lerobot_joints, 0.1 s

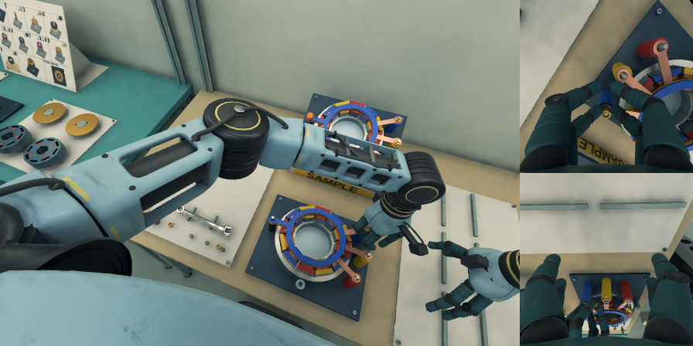R joints 77 86 -103 123 -93 60 36, 350 -292 987, 0 26 -97, -100 1 0, 112, tips 19 -66 132, 19 66 131, -19 66 131, -19 -66 131. L joints 76 -12 -100 64 86 -75 25, 391 -152 975, -9 -8 -99, -61 79 0, 9, tips 18 12 131, 19 -13 131, -19 -12 131, -19 13 131. Torso joints 844. Base. Camera 117 22 1532, 51 21 -83, 38 -93 0
{"right_j1.pos": 77.0, "right_j2.pos": 85.5, "right_j3.pos": -102.6, "right_j4.pos": 123.2, "right_j5.pos": -92.8, "right_j6.pos": 60.2, "right_j7.pos": 35.7, "right_grip.pos": 100, "right_thumb_x.pos": 18.9, "right_thumb_y.pos": -66.4, "right_thumb_z.pos": 131.5, "right_index_x.pos": 18.6, "right_index_y.pos": 65.7, "right_index_z.pos": 131.4, "right_middle_x.pos": -18.6, "right_middle_y.pos": 65.7, "right_middle_z.pos": 131.4, "right_ring_x.pos": -18.6, "right_ring_y.pos": -66.0, "right_ring_z.pos": 131.1, "left_j1.pos": 75.6, "left_j2.pos": -11.8, "left_j3.pos": -99.6, "left_j4.pos": 64.2, "left_j5.pos": 86.2, "left_j6.pos": -74.8, "left_j7.pos": 24.5, "left_grip.pos": 8, "left_thumb_x.pos": 18.5, "left_thumb_y.pos": 12.4, "left_thumb_z.pos": 130.8, "left_index_x.pos": 18.6, "left_index_y.pos": -12.8, "left_index_z.pos": 130.8, "left_middle_x.pos": -18.6, "left_middle_y.pos": -12.0, "left_middle_z.pos": 130.9, "left_ring_x.pos": -18.6, "left_ring_y.pos": 13.5, "left_ring_z.pos": 131.1, "t1.pos": 844.2, "forward.pos": 0.0, "left.pos": 0.0, "turn_left.pos": 0.0}

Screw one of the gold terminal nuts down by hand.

{"right_j1.pos": 77.1, "right_j2.pos": 85.0, "right_j3.pos": -102.6, "right_j4.pos": 122.9, "right_j5.pos": -92.8, "right_j6.pos": 60.3, "right_j7.pos": 36.0, "right_grip.pos": 100, "right_thumb_x.pos": 19.0, "right_thumb_y.pos": -66.3, "right_thumb_z.pos": 131.6, "right_index_x.pos": 18.6, "right_index_y.pos": 65.6, "right_index_z.pos": 131.5, "right_middle_x.pos": -18.6, "right_middle_y.pos": 65.6, "right_middle_z.pos": 131.5, "right_ring_x.pos": -18.6, "right_ring_y.pos": -66.6, "right_ring_z.pos": 131.2, "left_j1.pos": 75.8, "left_j2.pos": -12.2, "left_j3.pos": -99.8, "left_j4.pos": 63.0, "left_j5.pos": 86.4, "left_j6.pos": -76.7, "left_j7.pos": 11.3, "left_grip.pos": 8, "left_thumb_x.pos": 18.5, "left_thumb_y.pos": 13.0, "left_thumb_z.pos": 131.6, "left_index_x.pos": 18.6, "left_index_y.pos": -12.9, "left_index_z.pos": 131.5, "left_middle_x.pos": -18.6, "left_middle_y.pos": -6.3, "left_middle_z.pos": 128.9, "left_ring_x.pos": -18.6, "left_ring_y.pos": 8.4, "left_ring_z.pos": 129.1, "t1.pos": 844.3, "forward.pos": -0.1, "left.pos": 0.0, "turn_left.pos": 0.0}
